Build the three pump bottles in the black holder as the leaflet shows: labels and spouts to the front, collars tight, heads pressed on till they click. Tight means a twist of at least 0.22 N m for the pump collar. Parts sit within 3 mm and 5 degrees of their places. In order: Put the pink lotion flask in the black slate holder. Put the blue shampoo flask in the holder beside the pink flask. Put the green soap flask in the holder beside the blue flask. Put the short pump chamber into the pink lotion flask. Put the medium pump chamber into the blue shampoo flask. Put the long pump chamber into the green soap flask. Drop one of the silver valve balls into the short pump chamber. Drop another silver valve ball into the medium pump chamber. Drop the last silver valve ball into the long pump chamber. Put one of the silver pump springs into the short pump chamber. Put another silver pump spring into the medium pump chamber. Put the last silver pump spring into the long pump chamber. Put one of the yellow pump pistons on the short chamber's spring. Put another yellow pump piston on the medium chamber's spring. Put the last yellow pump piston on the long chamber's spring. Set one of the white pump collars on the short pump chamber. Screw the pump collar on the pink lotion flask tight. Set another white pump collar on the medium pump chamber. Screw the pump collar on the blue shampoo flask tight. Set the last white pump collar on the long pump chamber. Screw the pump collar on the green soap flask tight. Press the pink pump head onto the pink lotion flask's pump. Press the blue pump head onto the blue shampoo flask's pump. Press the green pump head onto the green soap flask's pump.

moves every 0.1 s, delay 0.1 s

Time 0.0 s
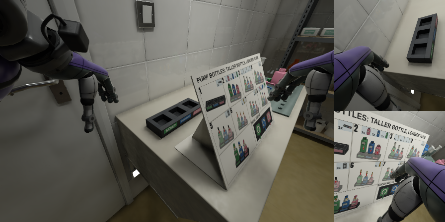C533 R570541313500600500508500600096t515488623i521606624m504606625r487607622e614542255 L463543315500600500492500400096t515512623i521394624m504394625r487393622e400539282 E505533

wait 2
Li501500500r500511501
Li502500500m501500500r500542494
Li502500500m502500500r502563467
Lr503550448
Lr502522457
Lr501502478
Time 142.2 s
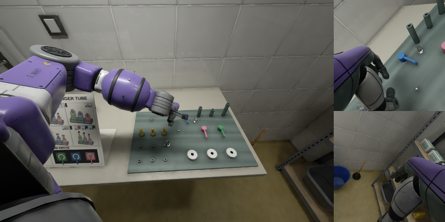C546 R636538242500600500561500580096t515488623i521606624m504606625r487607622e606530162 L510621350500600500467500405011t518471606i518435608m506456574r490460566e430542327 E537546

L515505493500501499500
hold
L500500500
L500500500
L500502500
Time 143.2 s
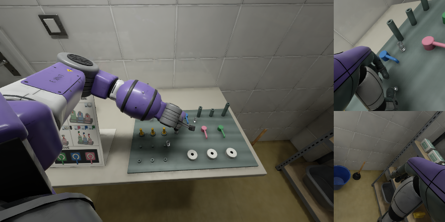C546 R636538242500600500561500580096t515488623i521606624m504606625r487607622e606530162 L515633347499600500465500406011t518471606i518435608m506456574r490460566e439548329 E537546

L500515500e506505500
L500507500
hold
hold
L499500500
hold
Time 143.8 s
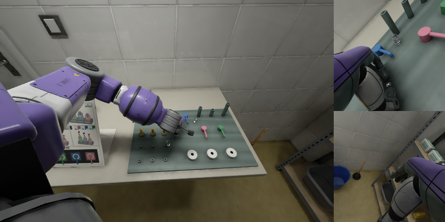C546 R636538242500600500561500580096t515488623i521606624m504606625r487607622e606530162 L515638347500600500465500406011t518471606i518435608m506456574r490460566e442551329 E537546

L500501500
L500502500t500498500i500503500
L500502500t500495500i500505500
Li500505500
Li500505500
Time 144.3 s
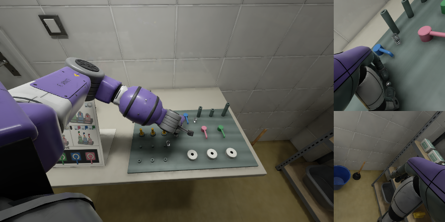C546 R636538242500600500561500580096t515488623i521606624m504606625r487607622e606530162 L515639347500600500465500406007t518469606i518437608m506456574r490460566e442551329 E537546

Li501505500
Lt500499500i501505500
Lt500498500i501505500
Lt500497500i500502500
Lt500499499i500501499m500500499r500500499
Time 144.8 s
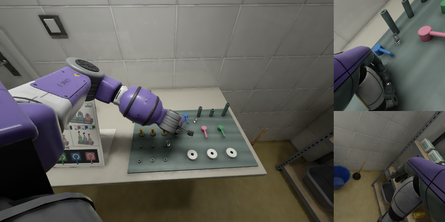C546 R636538242500600500561500580096t515488623i521606624m504606625r487607622e606530162 L515639347500600500465500406001t518466606i519444608m506456574r490460566e442551329 E537546

Lt500498498i500503498m500500497r500500497
hold
Lt500496499i500504499m500500497r500500497
Lm500500497r500500497
Lm500500497r500500497
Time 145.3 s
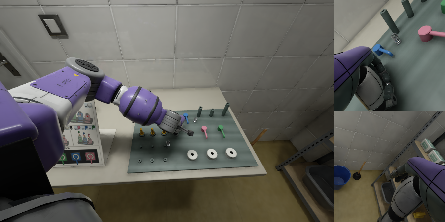C546 R636538242500600500561500580096t515488623i521606624m504606625r487607622e606530162 L515639347500600500465500406000t518465606i519445607m506456571r490460563e442551329 E537546

Lm500500497r500500497
Lm500500497
Lm500500497r500499498
hold
hold
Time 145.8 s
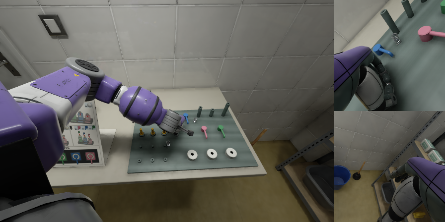C546 R636538242500600500561500580096t515488623i521606624m504606625r487607622e606530162 L515639347500600500465500406000t517465606i519445608m506456566r490459558e442551329 E537546

L500493500m500499499r500499499
L500485500
L501482500
L500485500t501497499
L500491500i501503499m500501501r500500501
